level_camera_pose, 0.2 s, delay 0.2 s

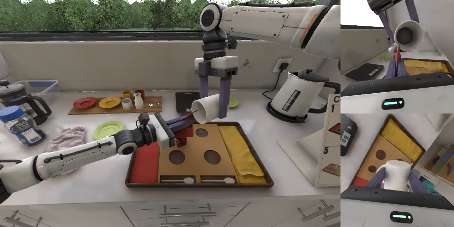R 144 275 359, 11 96 -25, 44 -27 -86, 76. L 92 331 382, 89 1 45, 45 1 -89, 4. Base. Head -3 39. Camera 465, 0 63 78, 100 0 0
R536569340511596475544473414076 L523583345589501545545501411004 B500500500 E500500

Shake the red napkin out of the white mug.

R537566340510596475544473414037 L521583345589502546546500411002
